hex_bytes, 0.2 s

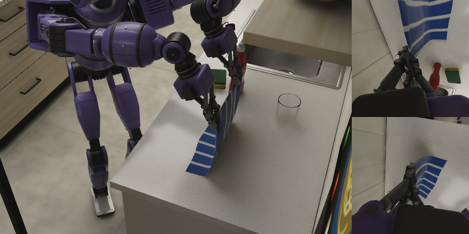R 118 852 986, 46 87 -18, -81 49 31, 0. L 204 852 1201, 46 87 -18, -81 50 32, 0. Camera 1068, 0 65 76, 100 0 0

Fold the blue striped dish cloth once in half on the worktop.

7F880BA3A800800800FFF7FD80BA3F800800800F70
